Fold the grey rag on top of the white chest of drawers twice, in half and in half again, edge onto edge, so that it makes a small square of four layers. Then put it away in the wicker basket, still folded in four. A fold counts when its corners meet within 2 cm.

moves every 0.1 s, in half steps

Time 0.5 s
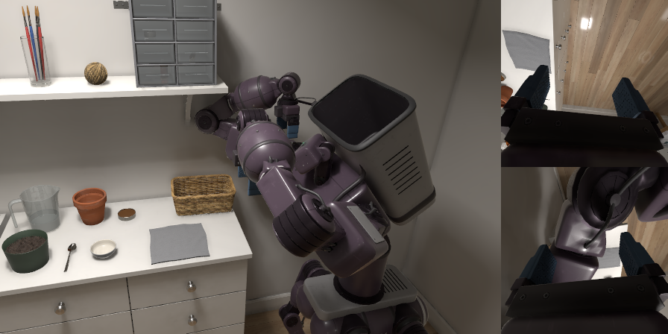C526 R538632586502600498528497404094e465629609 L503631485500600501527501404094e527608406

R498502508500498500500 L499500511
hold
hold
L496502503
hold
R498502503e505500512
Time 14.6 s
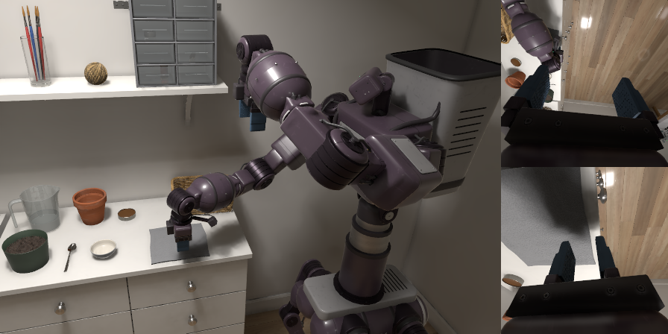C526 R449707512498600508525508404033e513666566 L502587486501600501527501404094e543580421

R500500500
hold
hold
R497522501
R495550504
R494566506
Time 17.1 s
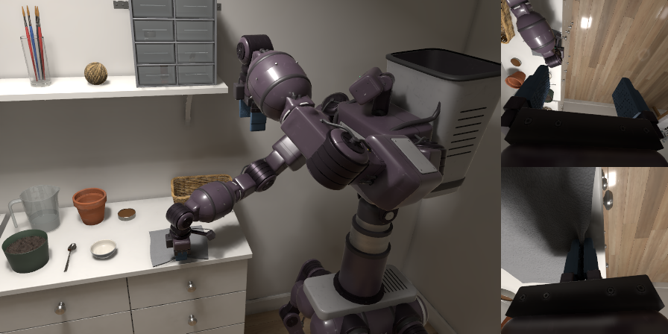C526 R447721512497600508526509404004e514666564 L502587486500600501527501404094e543580421

R494442527490502494500
R487436543489500496500
R486448554489500496500
R481464563489500496500
R477478570489500496500
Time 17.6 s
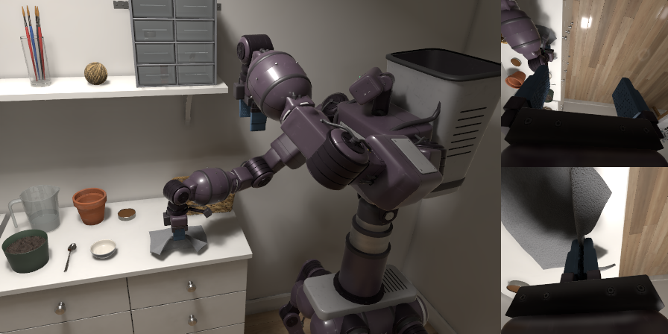C526 R444707524500600499525499403004e512668576 L502587486500600501527501404094e543580421

R478494572489500496500
R478504572490500497500
R480520569490500497500
R482532561490500497500
R487540548
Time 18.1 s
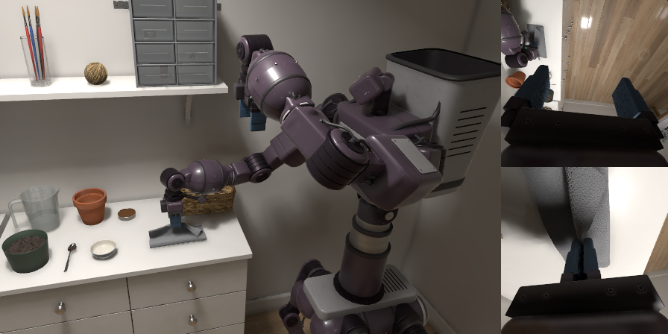C526 R438710544503599490525489404004e513670589 L502587486500600501527501404094e543580421

R492538532496500500500
R494540519 L501500498
R497540514
R499526506
hold
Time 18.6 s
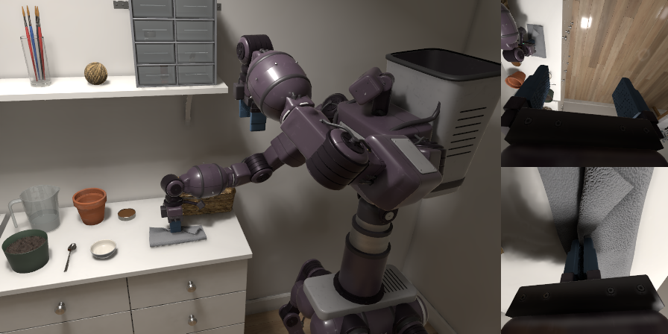C526 R437719549503599488525488404004e514672591 L502587486500600501527501404094e543580421

R500500500
hold
hold
R500498500501500498524
R500496500501500498530
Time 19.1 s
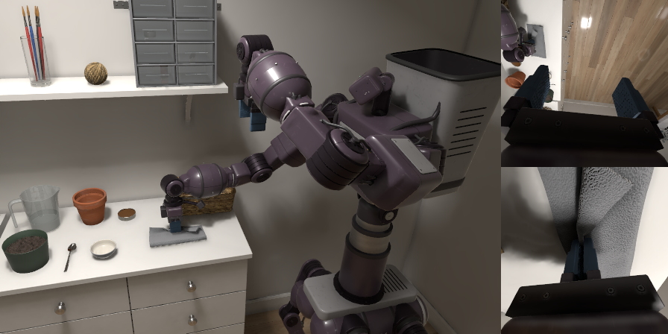C526 R437719549503599489525488404004e514672591 L502587486501600501527501404094e543580421

R500498500500500500500
R500500500
hold
hold
hold
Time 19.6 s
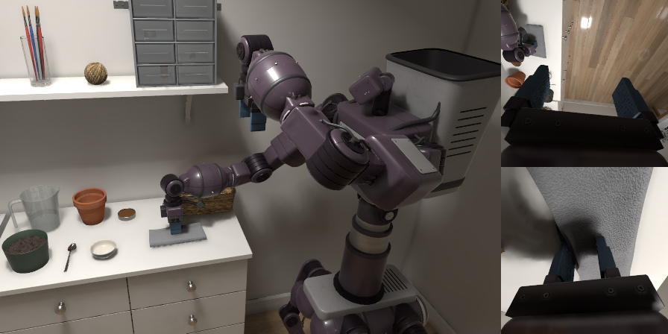C526 R437719549503599488525488404034e513671591 L502587486501600501527501404094e543580421

R500494500
R501470503506500501500
R501444507511504504500
R509446505510520503500
R520466502505538503500
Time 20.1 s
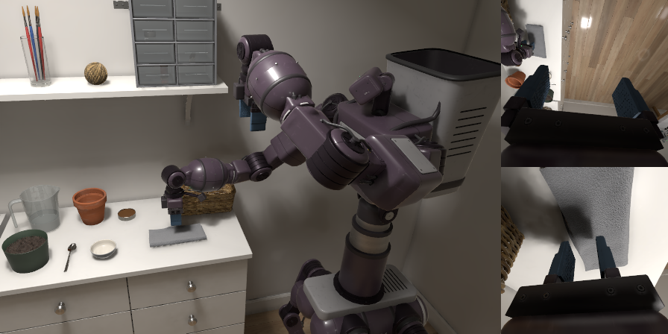C526 R438709550500600494515494401034e513671592 L502587486500600501527501404094e543580421

R530486499501550503500
R533498498496556503500
R535502499495560504500
R535502499495562504500
R536504497495560504500
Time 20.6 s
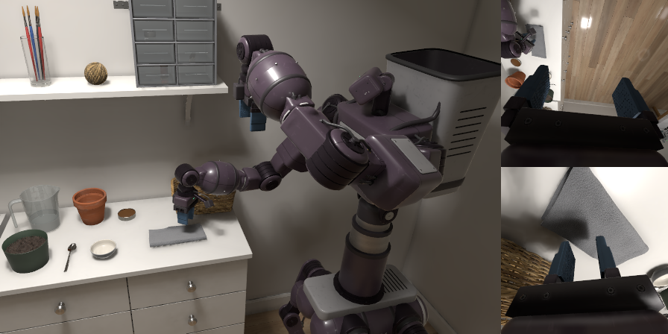C526 R448708550494600493461491408034e523681592 L502587486501600501527501404094e543580421

R536504497495560504500
R535502499495560504500
R535502499495560502500
R535502499495560502500
R533502498495560504500e543526480
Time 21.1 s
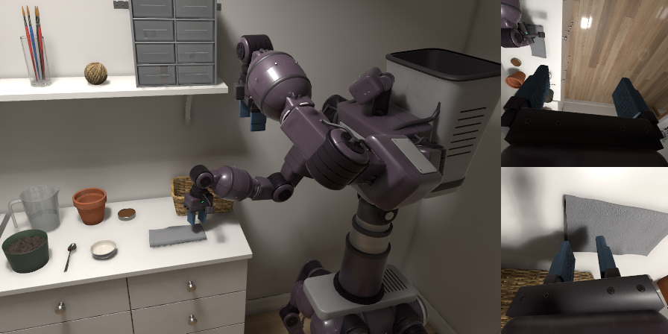C526 R456708550488599493421486440034e536690587 L502587486501600501527501404094e543580421

R535502499495560504500
R532500500496556503500
R521500500499534502500
R507502499500512500500
hold
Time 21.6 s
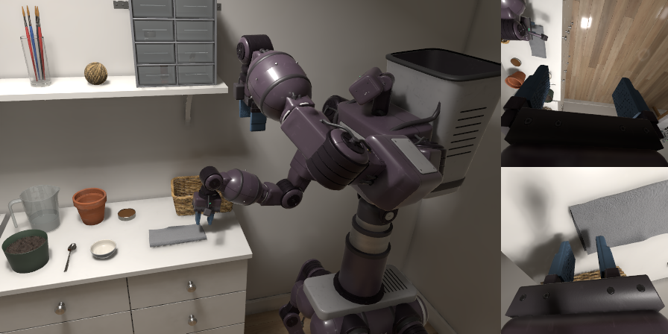C526 R463709550484599496405483475034e544695582 L502587486501600501527501404094e543580421

hold
R498502499
R497520498
R495540497500498500500
R496550495499498502500
R496548495499498502500
